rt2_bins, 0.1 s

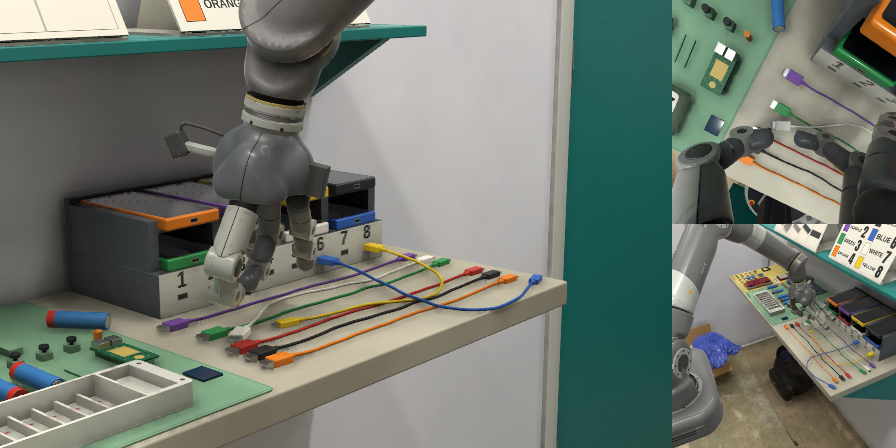R 619 400 47, 19 10 -98, 51 -86 1, 24, tips 0 -25 158, 30 122 159, 0 22 160, -30 125 157. Camera -204 1061 352, 70 -68 -22, -70 -72 -1

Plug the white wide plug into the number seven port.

0 128 128 121 128 128 127 215 128 128 128 128 128 128 128 128 128 128 128 128
